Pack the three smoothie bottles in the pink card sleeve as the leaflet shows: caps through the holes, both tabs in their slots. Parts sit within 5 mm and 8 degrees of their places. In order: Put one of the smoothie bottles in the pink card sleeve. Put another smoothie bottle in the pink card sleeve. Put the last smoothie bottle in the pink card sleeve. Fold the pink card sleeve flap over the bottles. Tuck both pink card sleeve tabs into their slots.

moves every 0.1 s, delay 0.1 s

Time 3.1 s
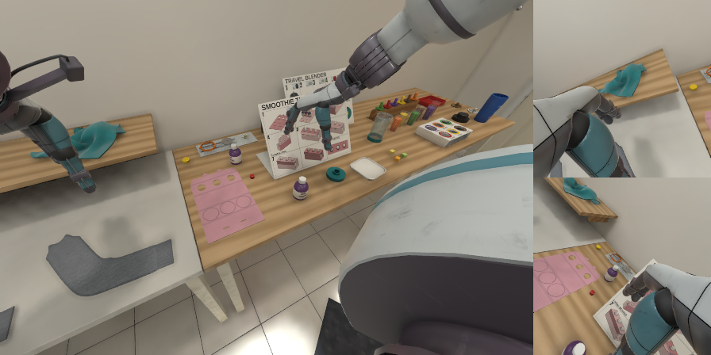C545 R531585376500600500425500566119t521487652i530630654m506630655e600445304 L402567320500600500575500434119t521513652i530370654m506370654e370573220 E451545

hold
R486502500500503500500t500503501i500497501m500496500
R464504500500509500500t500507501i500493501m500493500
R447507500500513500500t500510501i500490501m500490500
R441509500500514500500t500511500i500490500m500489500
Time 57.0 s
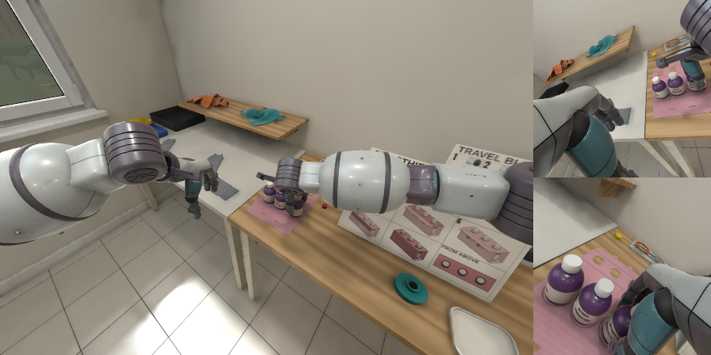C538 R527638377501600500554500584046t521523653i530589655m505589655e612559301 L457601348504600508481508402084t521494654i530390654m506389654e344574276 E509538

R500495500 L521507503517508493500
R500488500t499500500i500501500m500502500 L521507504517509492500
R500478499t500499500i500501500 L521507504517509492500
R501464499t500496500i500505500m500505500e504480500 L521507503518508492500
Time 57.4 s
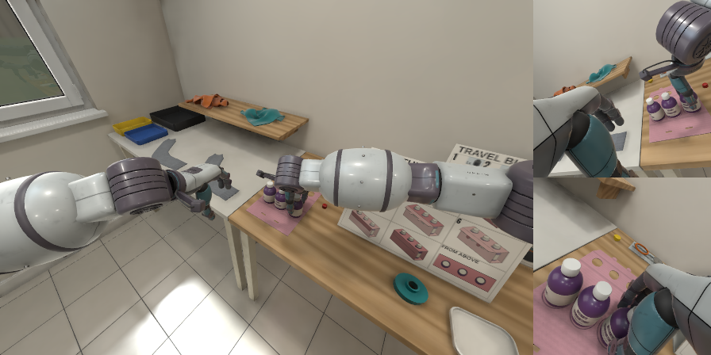C538 R526633377501600500554500584049t521521653i530591655m505591655e613557301 L466603351515594529472533410084t521494654i530390654m506389654e342578271 E509538

R501453500t500492500i500509500m500509500e506473499 L521508503517508492500
R502446506t500492500i500510500m500510500e503471500 L521508504517509492500
R504450513498501501500t500495500e500474501 L521508505517509492500
R510465529494502504500e496483503 L521510505517508492500
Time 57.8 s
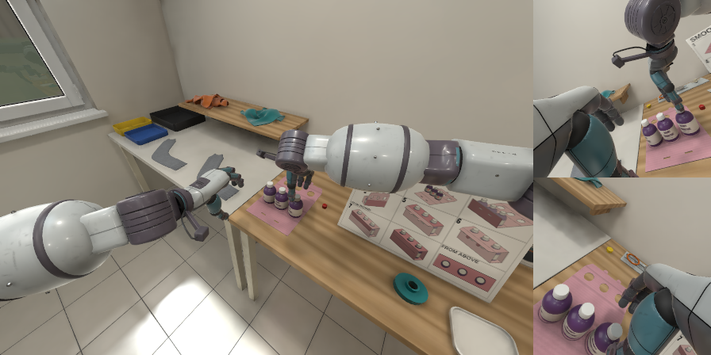C538 R528613379500600500554500584067t521514653i530601655m505601655e614546301 L475606354529583548466555424084t521494654i530389654m506389654e342585266 E509538

R517481543491503506500e494493504 L521511505517508492500
R521493553490503507500e488499508 L520512506518508492500e510535483
R522498556490503507500e482502511 L518514506518509492500e513541479
R521499556490503508500e476504514 L516514506517509492500
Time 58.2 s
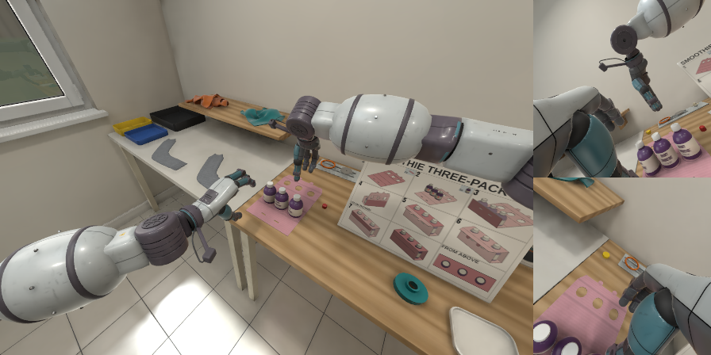C538 R534608398491599486556517581068t521513653i530602655m505602655e609544304 L483609356543566562466575443084t521494654i530389654m506389654e346599259 E509538

R521502554491503507500e471506516 L516518506516508493500
R517513549492503507500e466510517 L522525511511505495500
R514528542493503505500 L528535516
R508542529496502503500 L531542521
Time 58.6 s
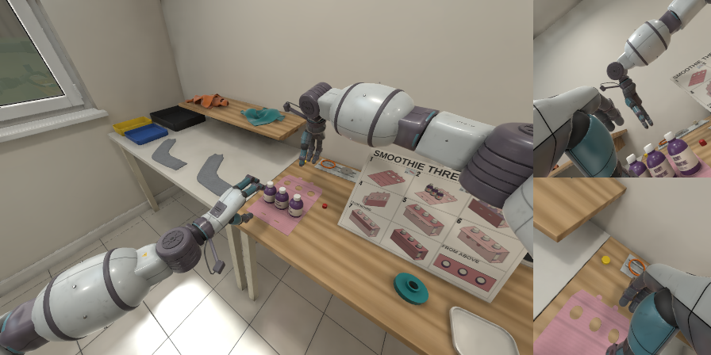C538 R541612417480594473557534575068t521513653i530602655m505602655e595548311 L492618361551553567467585458084t521494654i530389654m506389654e359621253 E509538

R502551517 L528544521e542541500
R498555506 L518529513e528526499
R497552501 L507511505e511510499
R498534499 Le501501500
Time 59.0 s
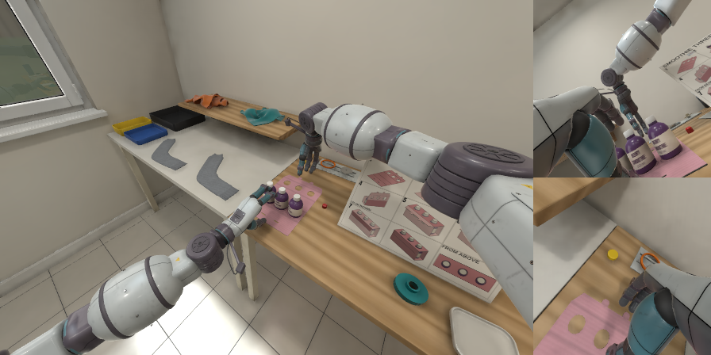C538 R541632421479594471557535574068t521513653i530602655m505602655e588559313 L500630366552553567467585458084t521494654i530389654m506389654e370632252 E509538

R498515499
hold
hold
hold
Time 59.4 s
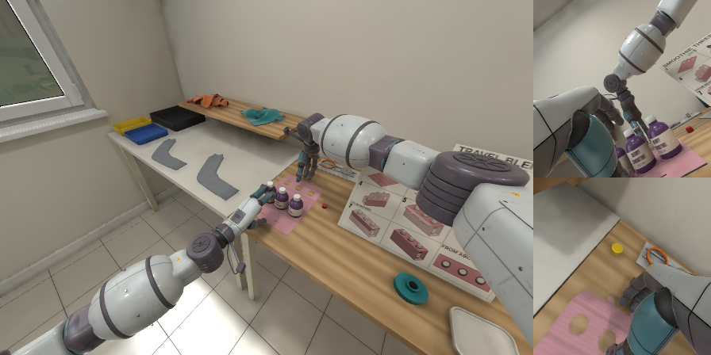C538 R541636421479594472557534574068t521513653i530602655m505602655e588561313 L500630366552553567467585458084t521494654i530389654m506389654e370632253 E509538

hold
hold
hold
L500500501
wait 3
R499504500 L500504500
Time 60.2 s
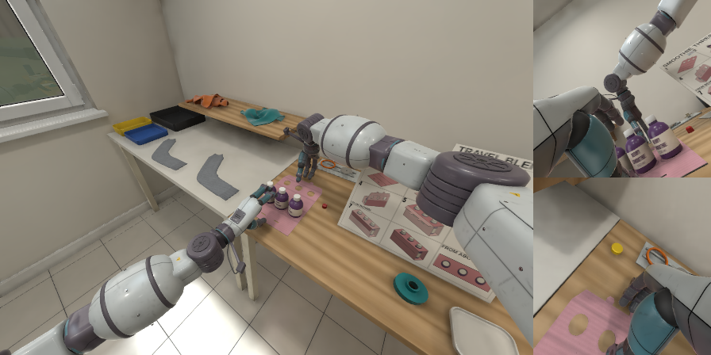C538 R541636421479594472557534574068t521513653i530602655m505602655e588561313 L500630367552553567467585458084t521494654i530389654m506389654e370632253 E509538

R499508499 L500508500
R498510499 L500510501
R499507499 L500508502
R498504499 L501505502
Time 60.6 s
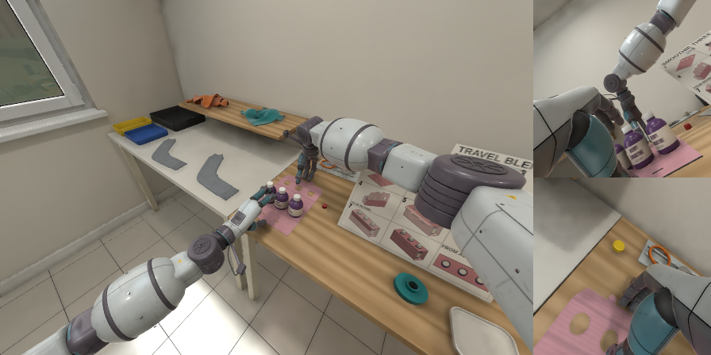C538 R540639421479594472557534574068t521513653i530602655m505602655e587563312 L500633367552553567467585458084t521494654i530389654m506389654e372634250 E509538

R498502498 L501503502
R498502498 L502502502t500501499
R498501498 L503502503
R497501497 L504501504t500503499
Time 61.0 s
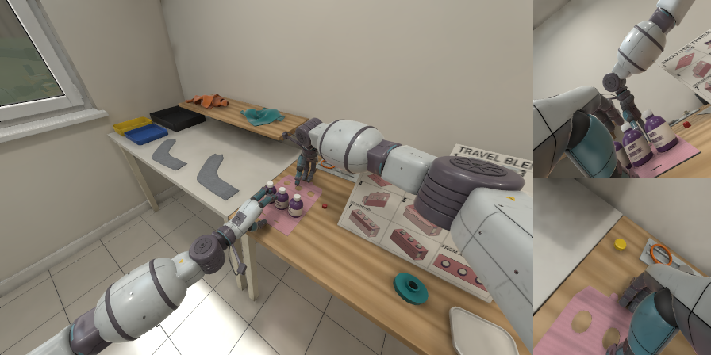C538 R540640420479594473558534574069t521513653i530602655m505603655e588563312 L500634368552553567467585458083t522493653i530389654m506389654e373635251 E509538

R496500496 L504501505
R497500496m501498499 L504501505t500502500
R497501498m501495499 L504502505
R498500499m501493499 L504500505
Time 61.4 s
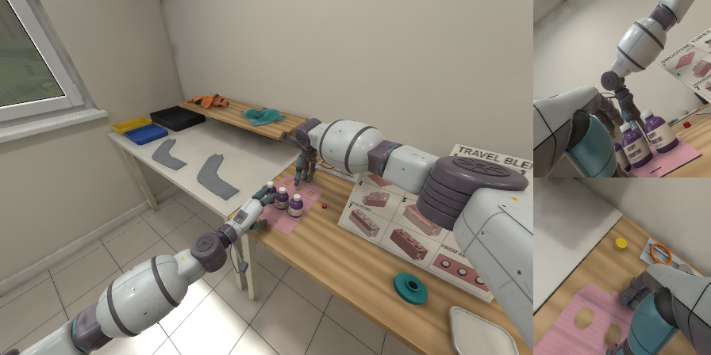C538 R539640419480594473558534575073t521513653i530604655m506608655e589563312 L501633369551554566467584457086t521496653i530389654m506389654e372633254 E509538

R498499499m501491499 L503499505
R498497498i500497500m501490499 L503497505t501498501
R498496498i500496499m500489498 L503495504
R498494498m500488498 L503492504t501495501e505503501
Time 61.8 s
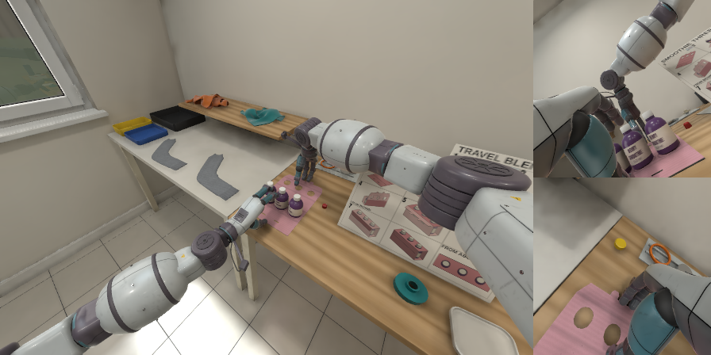C538 R539638419480594473558533575072t521513653i530604655m506608655e589562312 L501632369551555566467583456091t521501653i530389654m506389654e372632256 E509538

R497493498m500487498 L503490504t501492501e503501504
R496490497i499496500m500487499e502492500 L504487505t501489501e502499506
R495488496m500487498 L505487506t501487501e503499508
R494483494m500486498 L506484509t502485501e505499510
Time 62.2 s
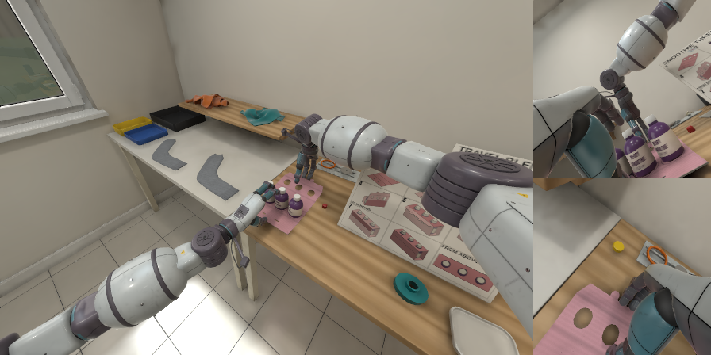C538 R539634418480594474558533575070t521513653i530602654m506606654e591559312 L502628370551555566467583456093t520503652i530389654m506389654e370628260 E509538

R493481493m501486498 L507485510t502484501e507500511
R493483494m501485498 L508486510t502482501e509503508
R495490496 L507491508t502482501e509507503
R499500501i500501500 L502499502t502485501e508512493
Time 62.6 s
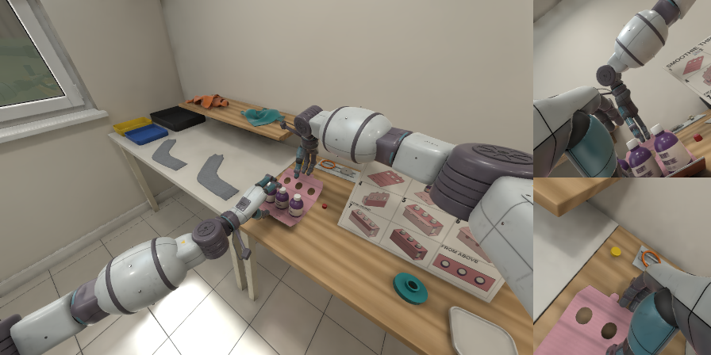C538 R537626417480595474558532575066t521513653i529600654m506600653e592556312 L504623372551556566466583456082t521492653i530389654m506389654e369624267 E509538

R503508506i501502500 L498505496e505516483
R506513509m500494500 L494509491t502497500e503516476
R507515510m500497501 L493509489t501501500e502514475
R507513509m500505501 L493508490t499508500e501511478
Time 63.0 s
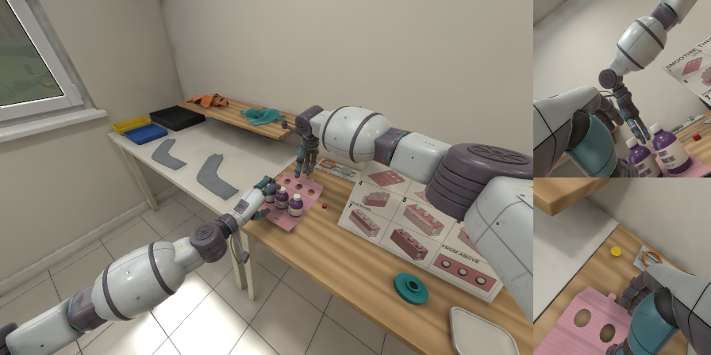C538 R539630420480594472557534574063t521513653i530602654m506592653e590557312 L501625369551554567467584457074t523484654i530389654m506389654e369627260 E509538

R504513506m500509501 L495510493t499510500e502510483
R503513504m500509501 L497512498e504510487
R502514502 L499514499t499505499e506511489
R502515501 L499513500e508511489
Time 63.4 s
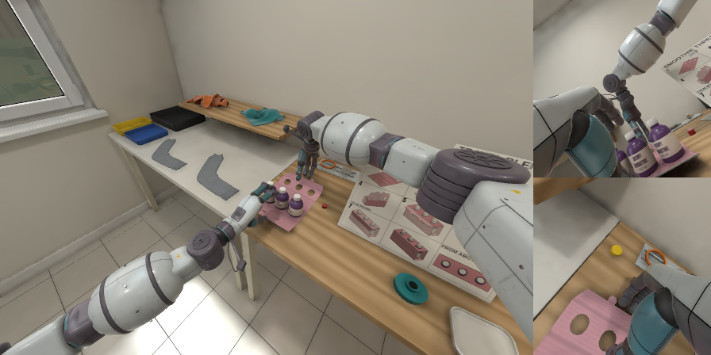C538 R541635421479594472557535574068t521513653i530602654m506602655e587560313 L500629367552553567467585458083t522493653i530389654m506389654e370631254 E509538

R501515500 L500514499t500501500e508511488
R500509500 L500508500e506507492
Le502503497
L500500500
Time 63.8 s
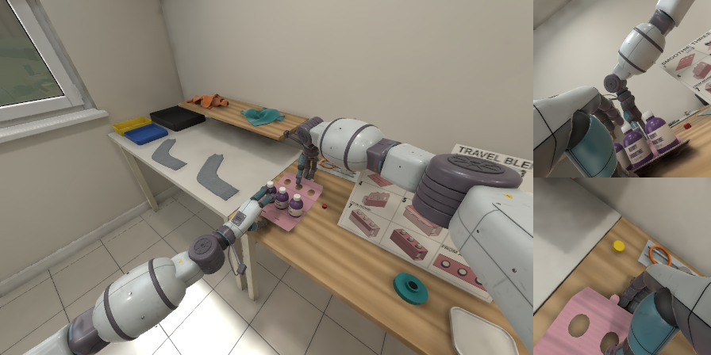C538 R541640422479594472557534574068t521513653i530602654m506602655e587562313 L500633367552553567467585458084t521494653i530389654m506389654e372634251 E509538

hold
hold
R499501498 L503500504
R497501496 L506501508
R497501496 L508501509
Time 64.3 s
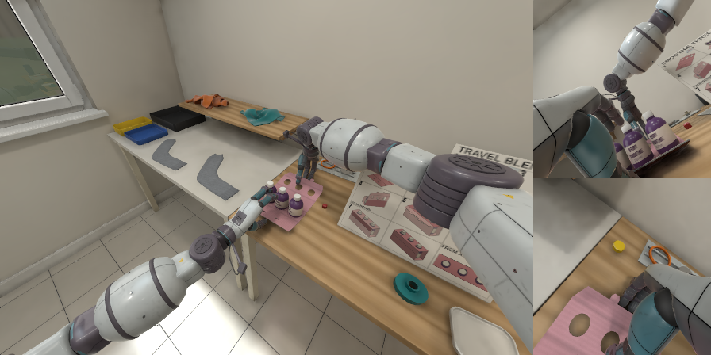C538 R541640421479594473557534574068t521513653i530602654m506602655e587562313 L501633369552553567467585458084t521494653i530389654m506389654e373634253 E509538

R498498497 L507500508
R498494498 L504497507
R498489498 L503494506
R498486498 L503492505
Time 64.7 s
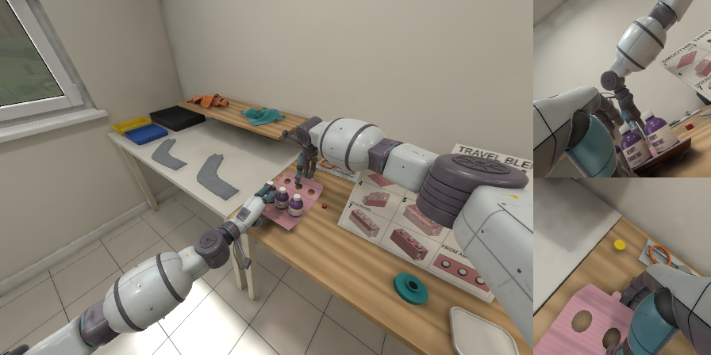C538 R540637420479594473557534574068t521513653i530602654m506602655e588561312 L503632371552553567468585458085t522495653i530389654m506389654e375634256 E509538

R499484498 L504489505e497491515
R497481496 L505486507e496488518
R496477494 L507483509e498488521
R494474492 L508484511e501490521
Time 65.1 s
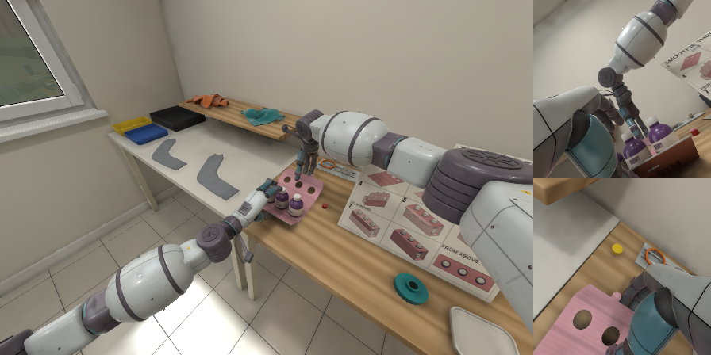C538 R539630418479594473558534574068t521513653i530602654m506602655e591558312 L505627374552553567468585458086t522496653i530389654m506389654e374630263 E509538

R493473490 L509487511500501500500t499498500e503492519
R491472487 L509489512e505493518
R489471486i499500501 L510491512e506494518
R487473484 L509493511t500497500e506496515
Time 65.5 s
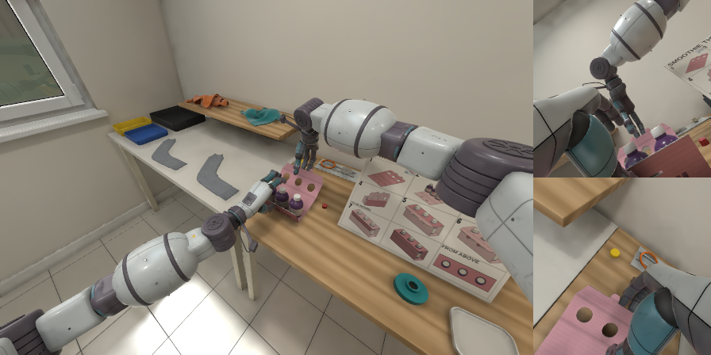C538 R535619413479594473558534574069t521513653i530603654m506603655e595552311 L509622379552553567467585458086t521496653i530389654m506389654e376627270 E509538

R486475483 L506495507501500501500e504496510
R484477481 L497496496505503505500t500497500e491491502
R482481478 L488496484510507510500t500497500e478485494
R481485476 L483497479512509512500t500497500e472481491
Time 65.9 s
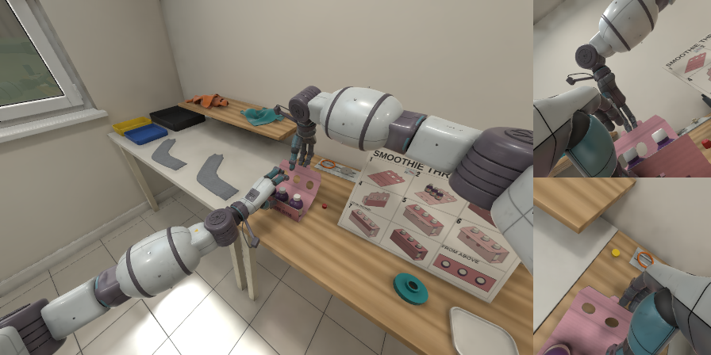C538 R529609406479594473558534574069t521513653i529603655m506603655e597548310 L508621378551552568460585465084t521494653i530389654m506389654e373624272 E509538

R481486476 L483498480512509513500e474481490
R480489474i501499499 L486500482512509513500e477483491
R478491473 L487501484512509513500t500501500
R480494475i501499499e502495499 L488503484512510513500
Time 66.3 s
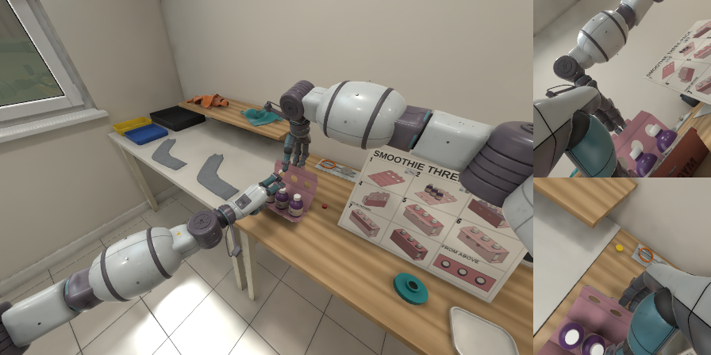C538 R520604395480594473558534575069t521513653i530602654m506603655e600546309 L503620371550549571442580486083t521493653i530389654m506389654e363617268 E509538

R484495481 L488504485512510513500
R495498494 L488506485512510513500t500501500
R506502508 L489507486512509514500
R520506526i500500501 L491509487512509514500
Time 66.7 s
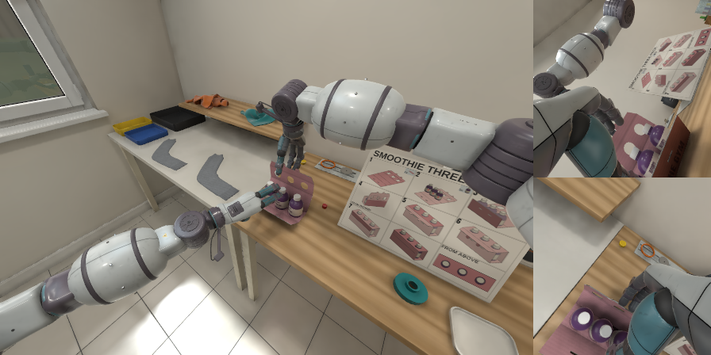C538 R518604392480594473558534574069t521513653i530602654m506603655e600545309 L498622365551546573427568507084t521494653i530389654m506389654e358613264 E509538

R528509537 L493509490512509513500
R532509542i499500501e493502503 L495510493512509513500
R531508541501500500500e491500504 L496508496512509513500
R530506538503500498500 L497509498512509513500
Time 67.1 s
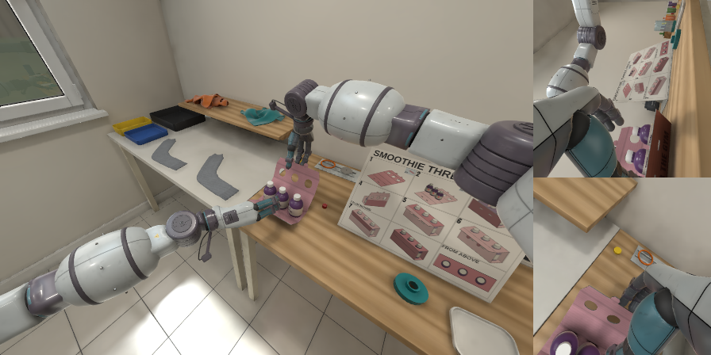C538 R530606407479594472557535574069t521513653i530602655m506603655e596545310 L496625361552543574418551528084t521494653i530389654m506389654e354609263 E509538

R529507536505500497500 L498510499512509513500
R529508533507500495500 L500512500511509514500
R528509530509500494500 L500512500511509514500
R526509527509500494500e498500501 L500512501512509513500
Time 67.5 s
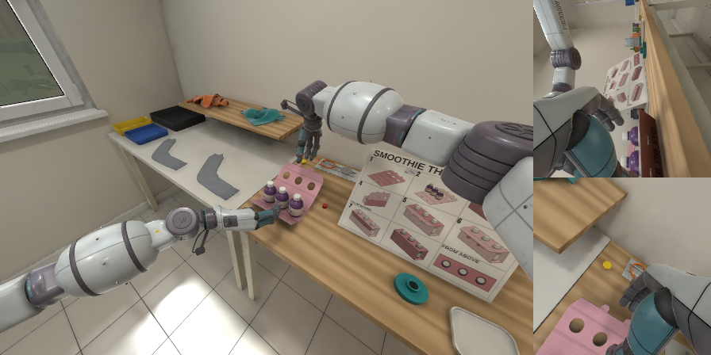C538 R541610421485596479559526576069t521513653i529602655m506603655e593547312 L495629361553539575415529545084t521494653i530389654m506389654e354606267 E509538

R523509525507500495500 L499513500512509513500
R517508520505500496500 L499512500512509513500
R511509515 L499513501511509514500
R507509512502500499500 L501512502511509514500
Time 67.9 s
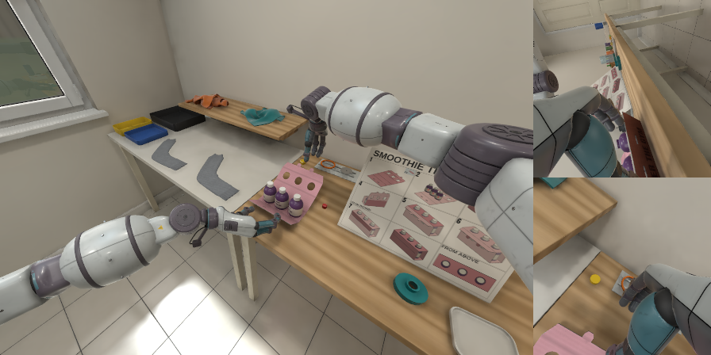C538 R549614430489598485560519578069t521513653i529602655m506603655e590548313 L495635361556536575419504559084t521494653i530389654m506389654e355604271 E509538

R506508510 L501512504511509514500
R505509507 L502513504512509513500e506499511
R504507505 L503511505511508512500
R502505502 L503508503507505508500
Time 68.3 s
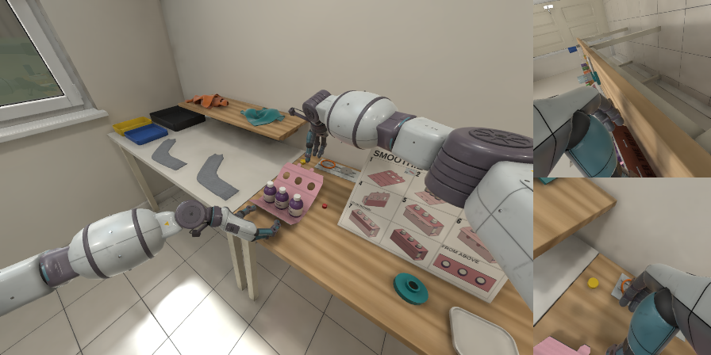C538 R551617433490598485560518578069t521513653i529602655m506603655e588550314 L496640363559534573428480567084t521494653i530389654m506389654e357602275 E509538

hold
hold
hold
hold
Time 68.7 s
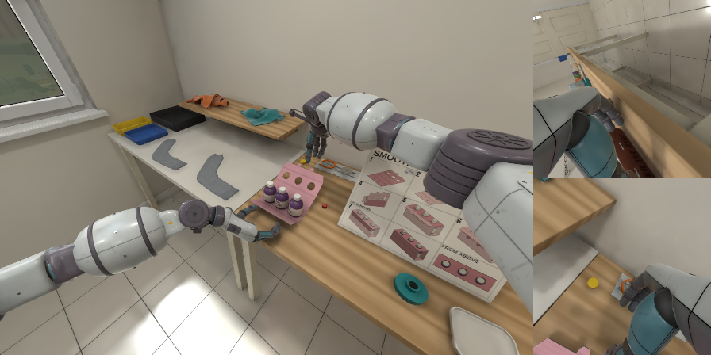C538 R551617433490598486560518578069t521513653i529602655m506603655e588551314 L496640363559534573430476567084t521494653i530389654m506389654e357602277 E509538

R501514503t500497500i500504500m500504500 Lt500496500i500504500m500504500
R502527505t500494500i500507500m500507500 Lt500493500i500508500m500507500
R502532504m500506500 L501501501t500490500i500510500m500510500
R502524503e496509500 L501501502t500489500i500511500m500511500
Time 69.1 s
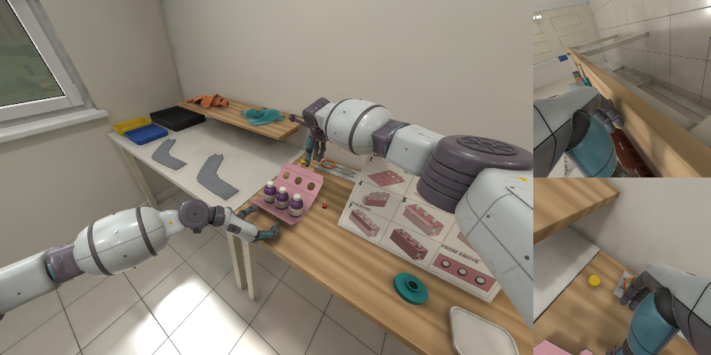C538 R552625434490598485560518578079t521509653i529608655m506608655e585555314 L497640363559534573430476567071t521488653i530397654m506396654e357602277 E509538

R500516500 L502501503t500489500i500511500m500511500
R498510498 L503500503t500490500i500511500m500511500
R495503494 L504499505t500492500i500505500m500505500
R493496490 L505499507t500498500i500504500m500504500
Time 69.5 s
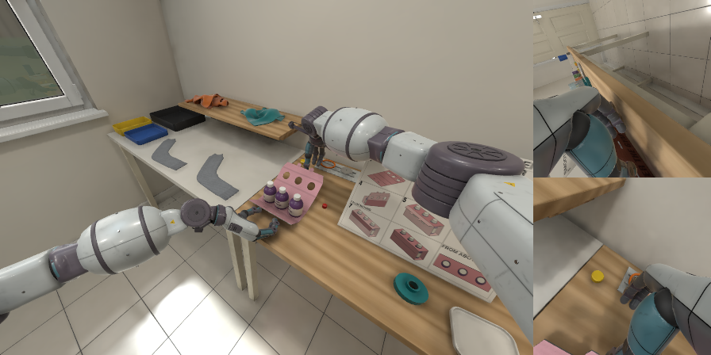C538 R551630434490598486560518578081t521508653i529609655m506609655e585557314 L498640365559534573430476567046t521476653i530409654m506409655e359603278 E509538

R488481482 L507499509t500498500m500502500
R483470476 L508499510i500502500
R479468472t500498500e521481493 L510499512t500491498i500507499m500504499
R479474471498500501500e516484494 L510499513t501484497i500511498m500506499
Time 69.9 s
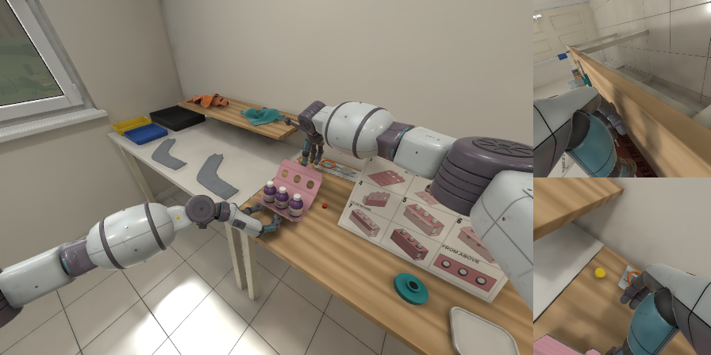C538 R545620425490599487560517578081t521508653i529609655m506609655e593552312 L501640369559534573430476567040t522472653i530412654m506411654e362605281 E509538

R479480472495500503500e511489495 L510499513t499501500i500499500m500499500
R478485473492500506500e506494498 L509500512i500494501m500497501
R478491473491500507500e503497500 L508501510
R478494473490500507500 L506501509t500506501
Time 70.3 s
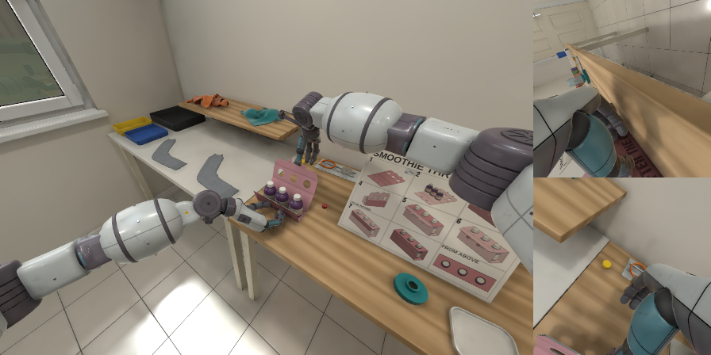C538 R536614413484596479559526576082t521507653i529609655m506609655e597548310 L505640373559534573430476567039t521471653i530412654m506411655e367606285 E509538

R477496472490500507500 L505499508t500504501
R477498470490500507500 L504500506t500504501
R478500472490499507500 L503501504t500504501
R482502477490499508500 L502501503
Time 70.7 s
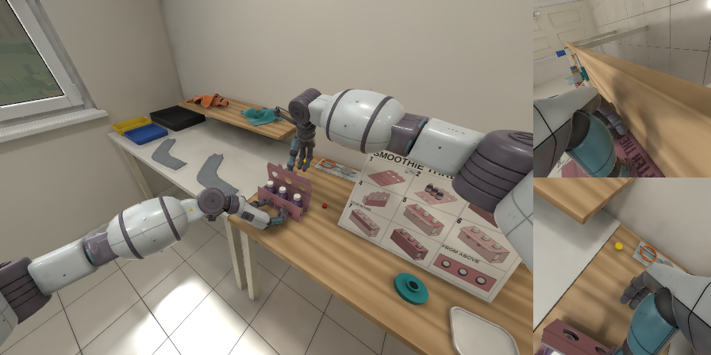C538 R527612401475591468556541572082t521507653i529609655m506609655e599550309 L506640376559534573430476567043t521474653i530411655m506411655e369607287 E509538

R484507481489500508500
R487511483490500507500e498508500 Lt500501500
R488512485493500505500
R490511487496500503500 L500502501t501500500
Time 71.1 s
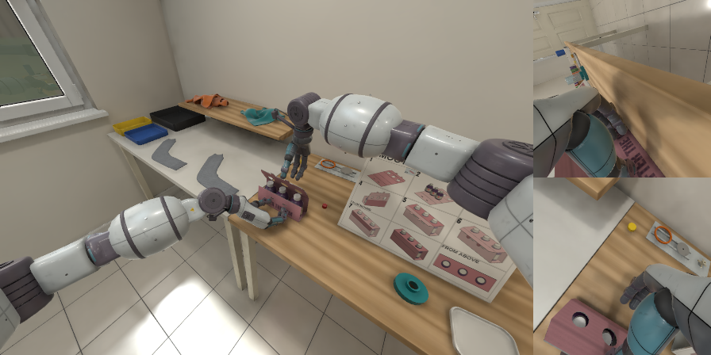C538 R521616394467584457551554567082t521507653i529609655m506609655e598554309 L506640376559534574430476567043t521475654i530411655m506411655e369607287 E509538

R493507492
hold
Lt500499500
Rt501500500
hold
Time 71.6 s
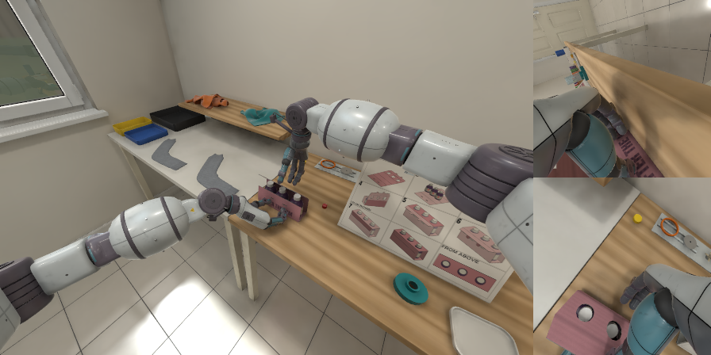C538 R519617392466583456551556566082t521507653i529609655m506609655e598555309 L506641376559534574430476567043t521474654i530411655m506411655e369607287 E509538

R499503498 Lt501498500
R496507494 L501501500
R494509491501500499500
R493508490502500498500
R494506491506500496500
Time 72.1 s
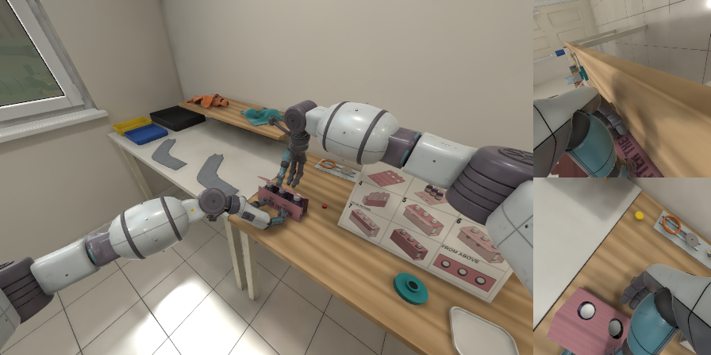C538 R517620389467583456551555566081t522507653i529609655m506609655e599557309 L506641376559534574430476567042t521474654i530411655m506411655e369607286 E509538

R494506491511500492500
R494506492514500489500 Lt501498499
R494507493513500489500t499500500
R495508494511500491500
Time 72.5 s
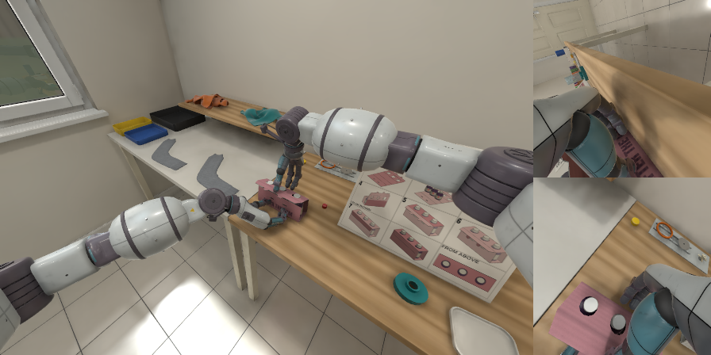C538 R515622387477592470556538573082t522507653i529609655m506609655e601555308 L506641376559534574430476567041t522473653i530411655m506411655e369607287 E509538

R496509495509500493500e499495501
R497510496508500494500 Lt499501501
R498509498506499495500
R498508499504500496500
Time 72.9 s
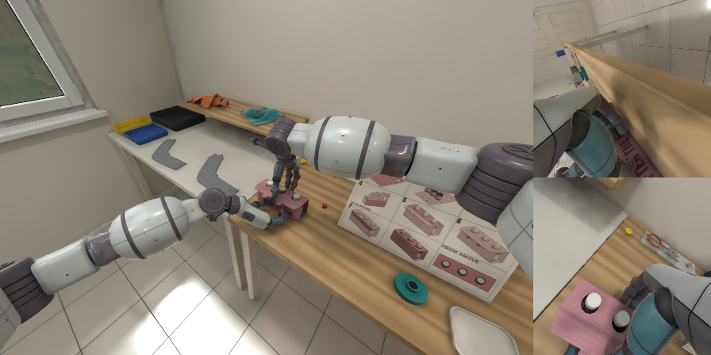C538 R514626385486597482560523577081t522507653i529609655m506609655e600554308 L506641376559534573430476567040t522472653i530411655m506411655e369607287 E509538

R499507500503500497500t499499500 Lt499502500
R499506500504500498500 L500501500
R499504500504500498500 L499501499t499503500
R499503499503500497500 L497500496
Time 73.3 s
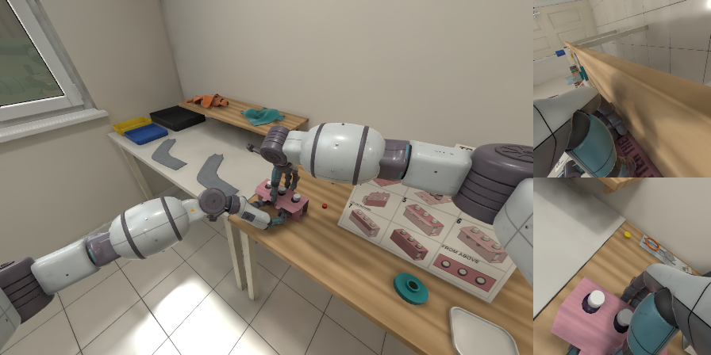C538 R514628385490599487560517578082t521506653i529609655m506609655e599555309 L506641376559534573430476567041t521473653i530411655m506411655e369607286 E509538

R500503499503500497500 L493500492t500501500
R500504499503500498500t501501500 L491501489t500499500
L491501487
L491499487
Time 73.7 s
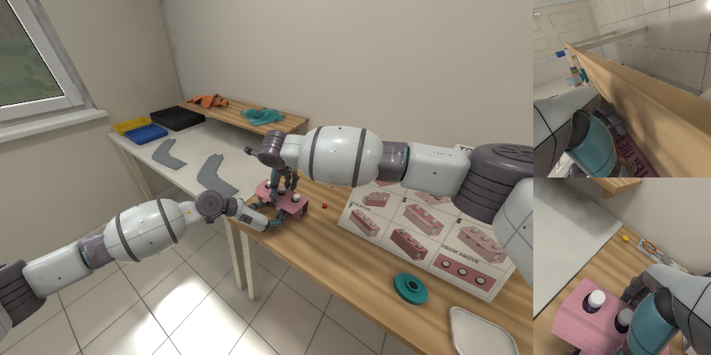C538 R514629385492599490560512579082t520506653i529609655m506609655e599555309 L504641373559534573430476567042t521474653i530411655m506411655e365606283 E509538

R501502500500500499500 L490498488
L490496489
R500502500 L490495489
L493495491
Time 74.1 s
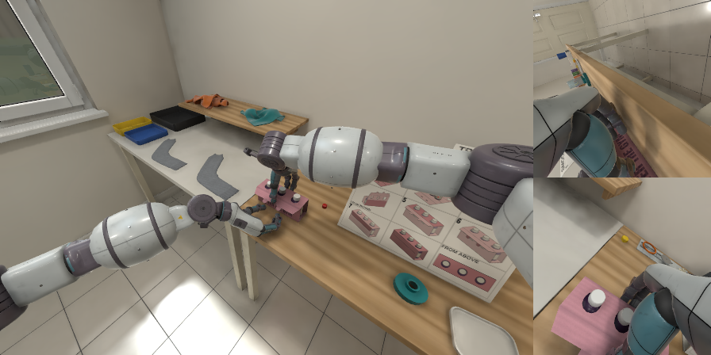C538 R514629385493599490560512579082t521506653i529609655m506609655e599555309 L500640368559534574430476567042t521473653i530411655m506411655e360604280 E509538

Rt501501501
hold
hold
Rt501501500
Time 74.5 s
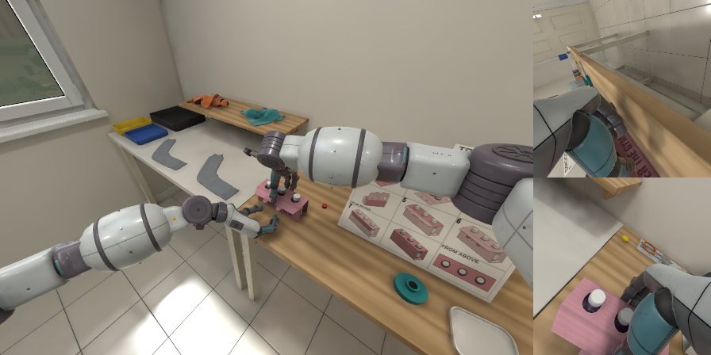C538 R514629385493599490560512579082t521507654i529609655m506609655e599555309 L498639366559534573430476567042t521473653i530411655m506411655e359603279 E509538

hold
L500499500
Rt502501500 L499493498
L498487497500501500500
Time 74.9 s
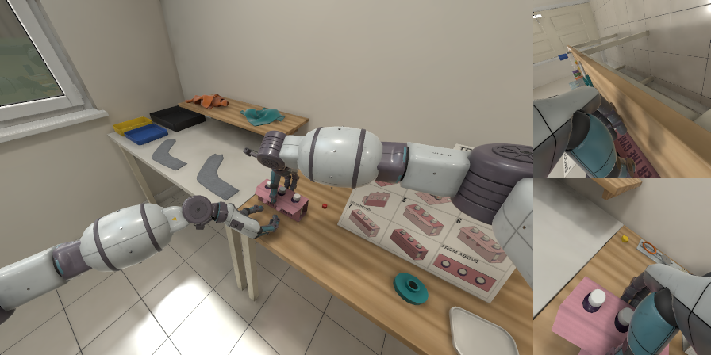C538 R514629385493599490560512579082t521507653i529609655m506609655e599555309 L498638366559534573430476567042t521473653i530411655m506411655e359603279 E509538

L498485498
L498488500
L500491502
L502494503
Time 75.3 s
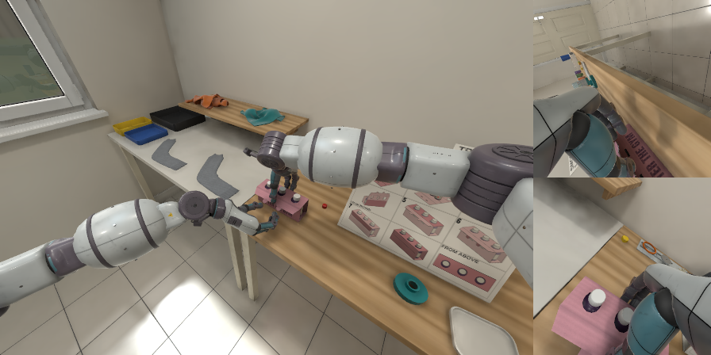C538 R514629385493599490560512579082t521507653i529609655m506609655e599555309 L498633365559534573430476568042t521473653i530411655m506411655e358600279 E509538

L503497504
L504500505
L504503505
L503505505
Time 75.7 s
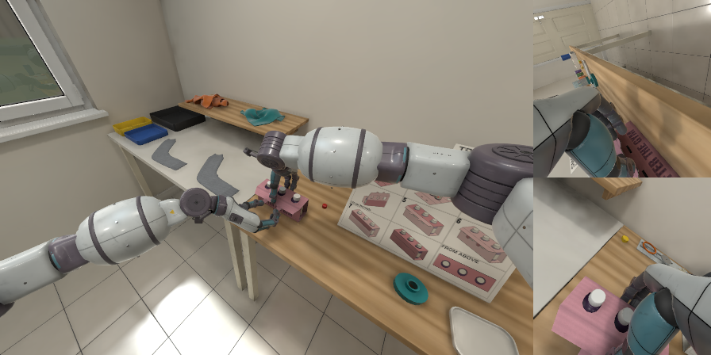C538 R514629385493599490560512579082t521507653i529609655m506609655e599555309 L499632367560534573431476568042t521473653i530411655m506411655e359601281 E509538

L502506504
L502506504
Rt501500500 L503506503
L503505503
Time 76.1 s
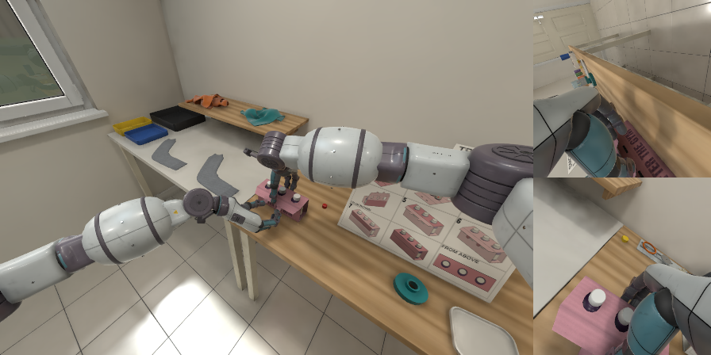C538 R514629385493599490560512579081t522507653i529609655m506609655e599555309 L500635368560534573431476568041t521473653i530411655m506411655e361602281 E509538

L503505504
L503504506t501500500m499500500
L504503507
L505502507
